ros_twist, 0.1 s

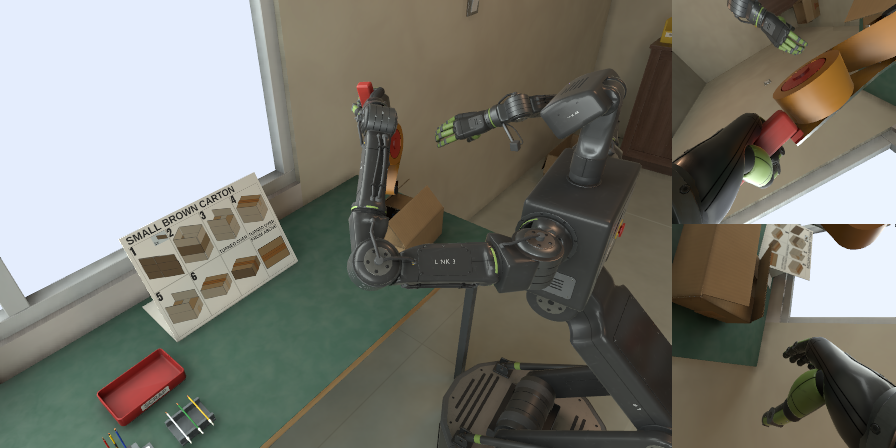R 445 -280 261, 60 -39 -70, 60 79 7, 88, tips 14 -5 124, 21 98 125, 4 98 125, -12 100 122, -27 95 107. L 542 105 479, 95 -20 -22, 22 98 4, 0, tips 3 -52 108, 19 -34 77, 6 -35 76, -8 -28 73, -19 -29 72. Base. Camera -120 1002 942, 52 -62 -58, -79 -61 -6

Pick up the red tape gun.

right_twist: {linear: {x: 0.009, y: -0.022, z: 0.002}, angular: {x: -0.10, y: -0.04, z: 0.17}}
right_gripper: {position: 0.089}
right_thumb: {thumb_x: 0.000, thumb_y: 0.000, thumb_z: 0.000}
right_index: {index_x: 0.000, index_y: 0.000, index_z: 0.000}
right_middle: {middle_x: 0.000, middle_y: 0.000, middle_z: 0.000}
right_ring: {ring_x: 0.000, ring_y: 0.000, ring_z: 0.000}
right_little: {little_x: 0.000, little_y: 0.000, little_z: 0.000}
left_twist: {linear: {x: 0.024, y: -0.013, z: 0.037}, angular: {x: 0.17, y: -0.38, z: -0.43}}
left_gripper: {position: 0.000}
left_thumb: {thumb_x: 0.000, thumb_y: 0.000, thumb_z: 0.000}
left_index: {index_x: 0.000, index_y: 0.000, index_z: 0.000}
left_middle: {middle_x: 0.000, middle_y: 0.000, middle_z: 0.000}
left_ring: {ring_x: 0.000, ring_y: 0.000, ring_z: 0.000}
left_little: {little_x: 0.000, little_y: 0.000, little_z: 0.000}
cmd_vel: {linear: {x: 0.000, y: 0.000}, angular: {z: 0.00}}
